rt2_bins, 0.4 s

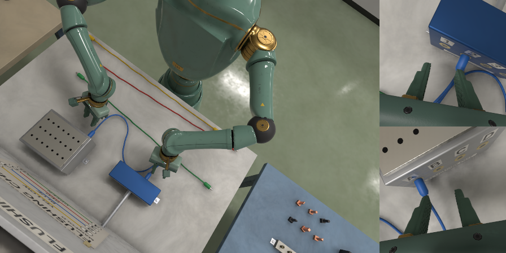R 577 -130 959, 42 -9 -90, -25 -97 -2, 38. L 582 226 959, 43 11 -90, 23 -97 0, 38. Base. Camera 722 237 1921, -37 -3 -93, -56 80 20

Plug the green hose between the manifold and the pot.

0 88 78 134 128 127 51 166 100 178 134 126 128 197 166 128 128 128
